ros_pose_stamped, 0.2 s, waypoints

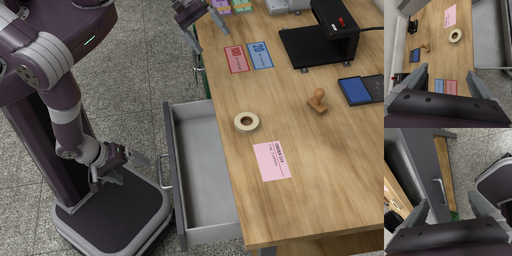R 339 -50 811, 28 46 -84, -59 -61 -53, 94. L 333 354 995, 69 -3 -72, -65 -45 -61, 94. Camera 964 -440 1771, -46 48 -75, 79 61 -9
right_pose: {position: {x: 0.3390, y: -0.0503, z: 0.8113}, orientation: {x: -0.895, y: 0.348, z: -0.051, w: 0.274}}
right_gripper: {position: 0.0940}
left_pose: {position: {x: 0.3334, y: 0.3539, z: 0.9947}, orientation: {x: -0.787, y: 0.492, z: -0.324, w: 0.185}}
left_gripper: {position: 0.0940}

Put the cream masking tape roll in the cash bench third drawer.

right_pose: {position: {x: 0.3388, y: -0.0505, z: 0.8118}, orientation: {x: -0.895, y: 0.347, z: -0.051, w: 0.274}}
left_pose: {position: {x: 0.3551, y: 0.3556, z: 0.9918}, orientation: {x: -0.749, y: 0.560, z: -0.293, w: 0.200}}
